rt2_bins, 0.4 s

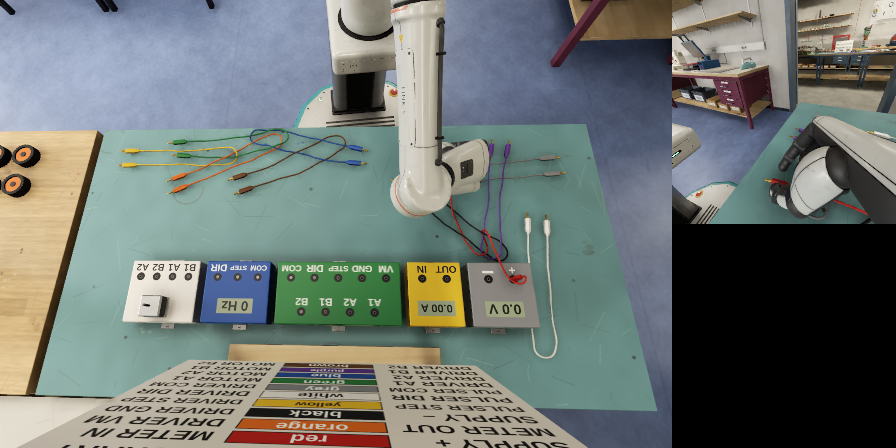R 475 143 30, -62 -3 -79, -6 100 1, 11, tips 22 43 176, 22 89 178, 9 62 106, -14 57 94, -31 56 85. Base. Camera 896 -118 774, -32 -2 -95, 7 100 -5

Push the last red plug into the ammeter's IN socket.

0 129 127 122 128 128 128 234 128 128 128 128 128 128 128 128 128 128 128 128 128 128 128 128 128 128
